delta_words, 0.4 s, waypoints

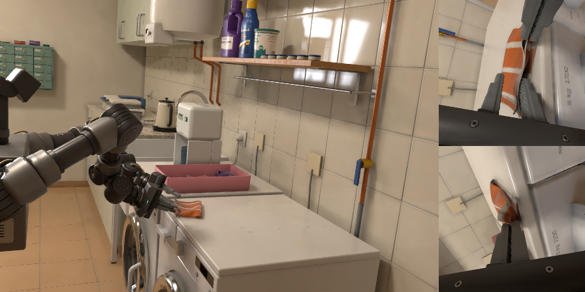R -123 502 1447, 85 36 39, -37 93 -5, 2. L -122 494 1526, 89 30 -36, -33 95 -2, 24. Base. Camera 1375, 2 18 98, 100 -8 0

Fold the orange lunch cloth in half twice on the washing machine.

R right 0 close 2 L left 2 up 2 tipnear 1 ccw 1 B500500500
